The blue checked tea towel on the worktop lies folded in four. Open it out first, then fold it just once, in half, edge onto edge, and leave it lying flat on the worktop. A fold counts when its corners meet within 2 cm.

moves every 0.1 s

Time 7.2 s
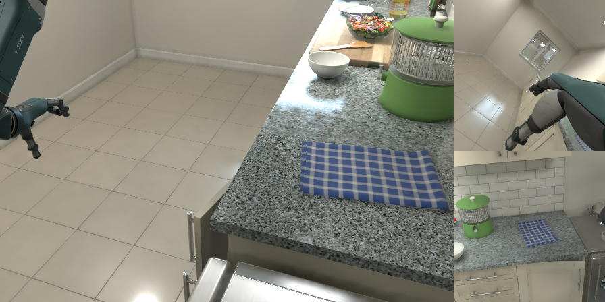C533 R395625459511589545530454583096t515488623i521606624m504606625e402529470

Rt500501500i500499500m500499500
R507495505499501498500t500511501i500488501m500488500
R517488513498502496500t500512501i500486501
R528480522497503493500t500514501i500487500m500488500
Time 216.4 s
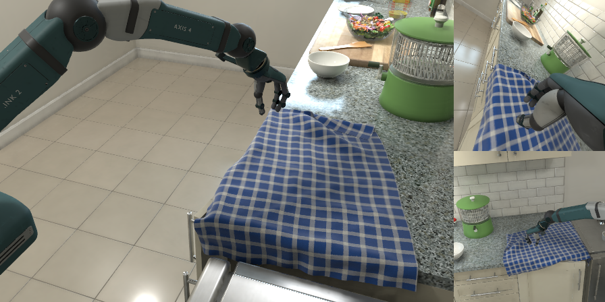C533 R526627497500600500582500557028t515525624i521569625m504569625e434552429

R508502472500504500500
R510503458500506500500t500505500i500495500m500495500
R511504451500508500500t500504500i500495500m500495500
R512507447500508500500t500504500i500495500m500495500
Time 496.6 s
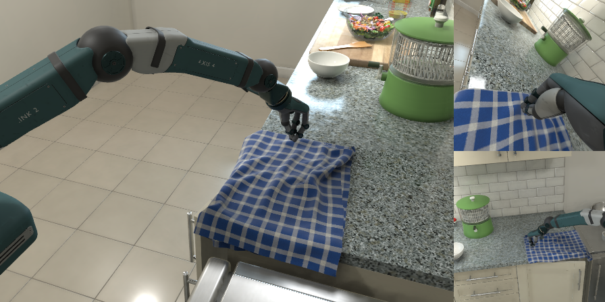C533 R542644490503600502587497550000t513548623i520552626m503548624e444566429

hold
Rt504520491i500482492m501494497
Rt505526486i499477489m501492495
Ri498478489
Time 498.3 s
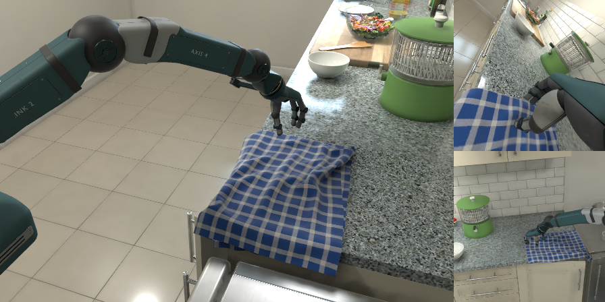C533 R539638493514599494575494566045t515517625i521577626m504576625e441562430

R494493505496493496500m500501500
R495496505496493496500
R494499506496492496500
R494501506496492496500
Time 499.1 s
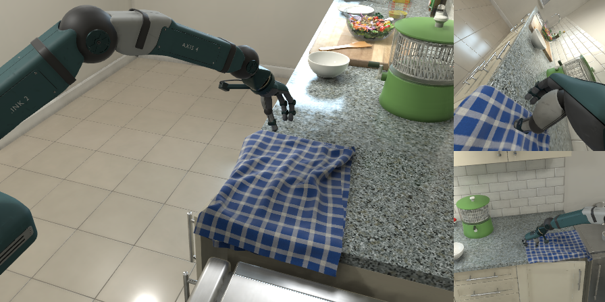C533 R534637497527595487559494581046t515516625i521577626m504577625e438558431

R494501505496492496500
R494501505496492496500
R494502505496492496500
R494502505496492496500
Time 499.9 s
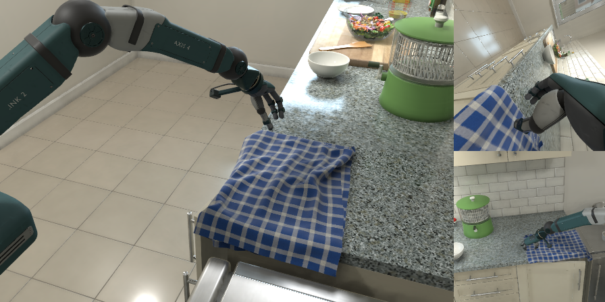C533 R530638501542589483539499592046t515516625i521577626m504577625e435556433

R493502504496492496500
R493501504496493495500
R494501504496493495500
R494502505496493496500
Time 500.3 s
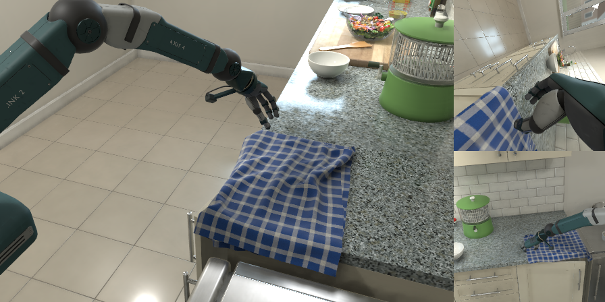C533 R527639502549585483529502596046t515516625i521577626m504577625e433554433

R494505506496493496500
R494508505496494496500
R496512503497496497500
R498514502499498499500
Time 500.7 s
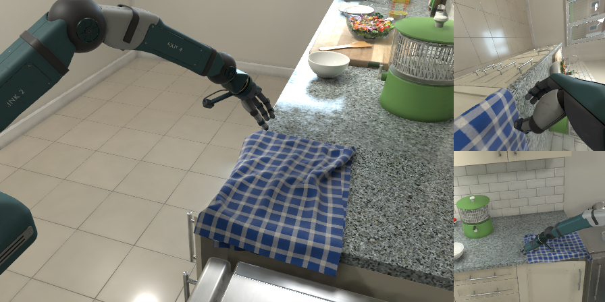C533 R525641504555582483521505598046t515516625i521577626m504577625e432555435

R499515501
R500513500
R500508500
hold
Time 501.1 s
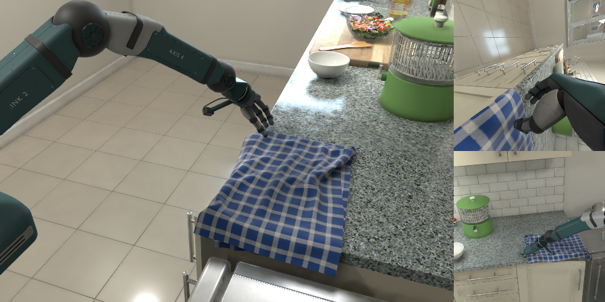C533 R525647505555582483521506598046t515516625i521577626m504577625e434557436

hold
hold
R500502500
R501504500
hold
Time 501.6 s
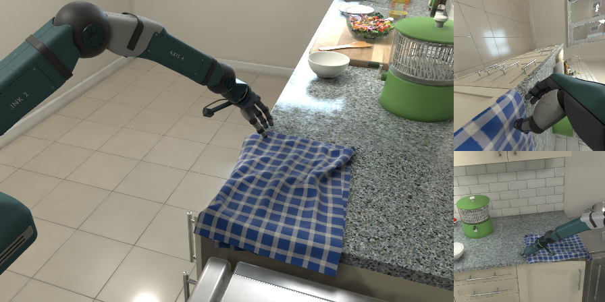C533 R525648505555582483521506598046t515516625i521577626m504577625e434558436

hold
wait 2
R500500500
R499500499t500512500i500489500m500488500
R499501497t500505499i500497499m500498499
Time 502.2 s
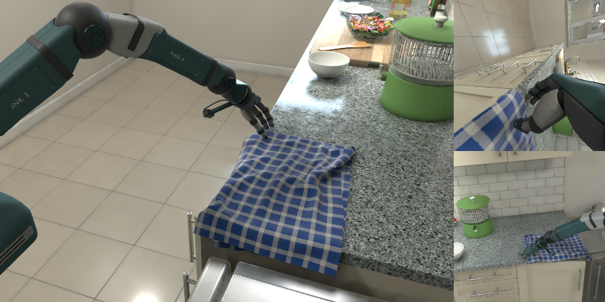C533 R525648505555582483521506598041t515519625i521575626m504575626e434558436

R499501496t500505500i500496500m500496500
R500501495t500501500i500498500m500499500
R500501494500501500500t500505499i500495500m500496500
R499501494t500504500m500496500
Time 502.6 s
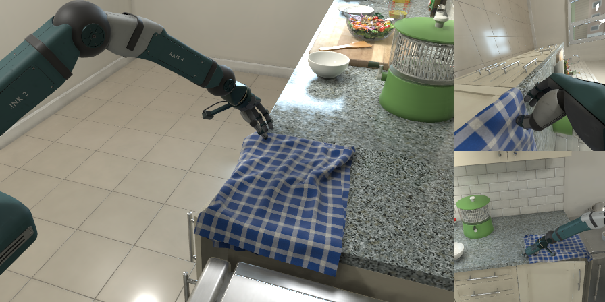C533 R525648503555582483522506597030t516524625i521569625m504570625e434557435

R499500496i500498500m500499500
R499500498t500506499i500497499m500498499
R500500499t500509498i499494499m500497499
Rt500509498
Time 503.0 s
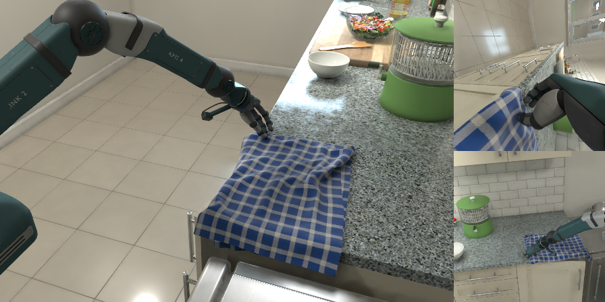C533 R525648501555582483522506597020t516531624i521565625m504567625e434556435

Rm500498500
Ri500498499m500498500
Rt500499500i500499500
hold
Rt500497501i500501501
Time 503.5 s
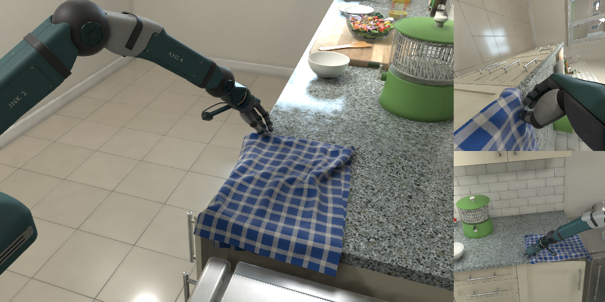C533 R525648501555582483522506597014t515534623i520562625m504564624e434556434

Rt500497501
hold
Rm500500501
Rt500499501i501501500
hold
R500499497499500501500t500497500i500503500m500502500
R499498495498500502500t500493500i500506500m500505500
R498497495498500503500t500492500i500507500m500506500
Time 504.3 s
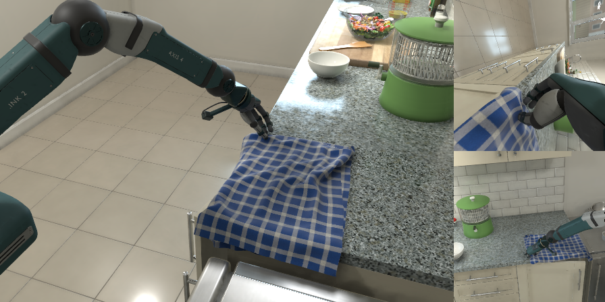C533 R525648500554582482522507597022t515529624i521566625m504566625e434556434

R498497496t500493500m500505500
R499498498499500501500
hold
hold
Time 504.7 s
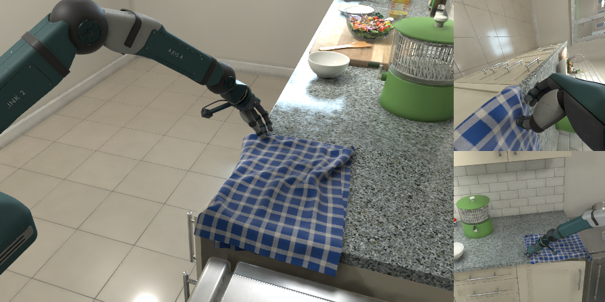C533 R524647499553583480522509597033t515523624i521571625m504571625e433555434

hold
R500501499503500496500
R499502499507500492500
R498503498509500490500
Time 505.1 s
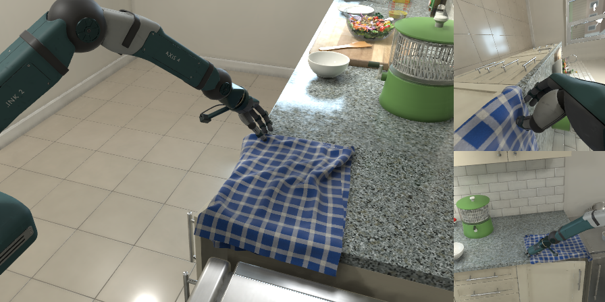C533 R524648499558580485523502597033t515523624i521571625m504571625e433554433

R498502498508500490500
R499501499505500493500
hold
hold
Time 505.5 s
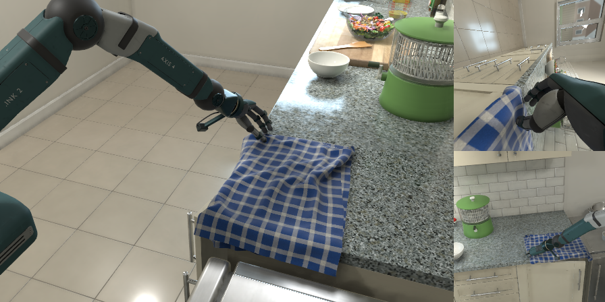C533 R524648499564576490522494597033t515523624i521571625m504571625e432553433

hold
R499500498t500510500i500490500m500495500
R499500496
R499500496t500505500i500496500m500495500
R499500496t500503500i500497500m500495500
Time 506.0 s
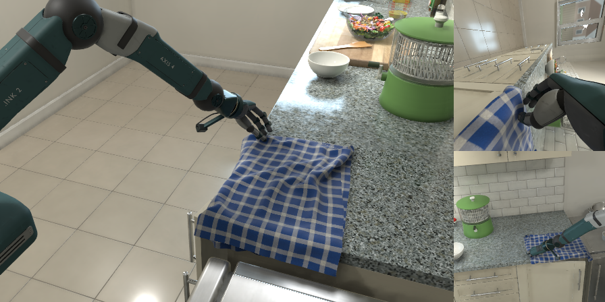C533 R524648498564576489523494597019t515531624i521563625m504566625e432552432

R499500496500501500500m500495500
Rm500500499
R500500498m500498500
Rt500503499i500498499
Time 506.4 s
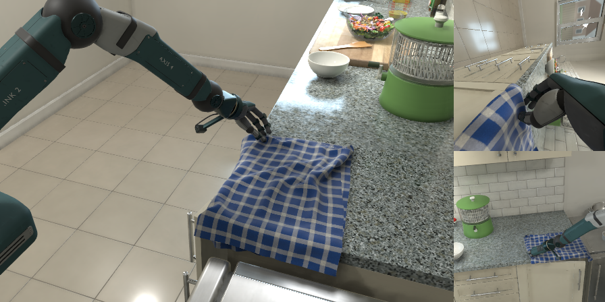C533 R523648497564576489523494597015t515532624i521561625m504563625e432552432

Rt500501500i499500500
Rt500503499i500498499m500500499
Rt500498501i500502501m500499500
Rt500499500i500501500
hold
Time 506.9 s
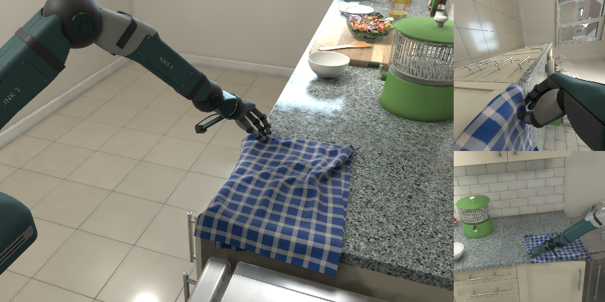C533 R523648497564576489523494597014t515532624i521561625m504561625e432552432

hold
R500499499t500504500i500496500m500495500
R499498498
R499498497m500495500
R499499497t500504500i500496500m500495500
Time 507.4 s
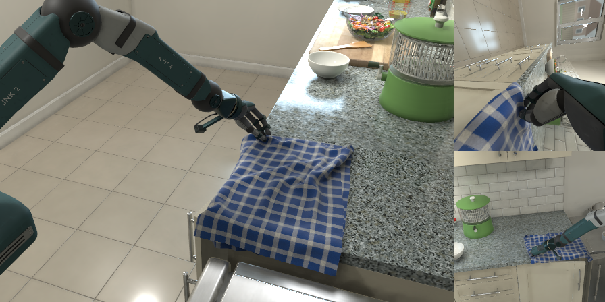C533 R523647496564576489523494597005t515536624i521558625m504555625e431551431

Ri500496500m500495500
Rt500503500i500495500m500494500
Rt500504500i500495500m500494500
Ri500495500
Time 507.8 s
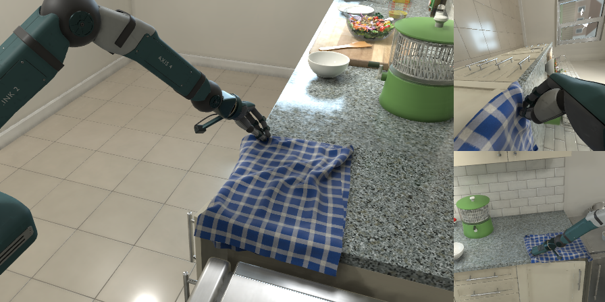C533 R523647496564576489523494597000t515539625i521553626m504548626e431551431

Rt500504500i500494499
Rt500506500i500493498
Rt500507499
Rt500505498i499495498m500498499
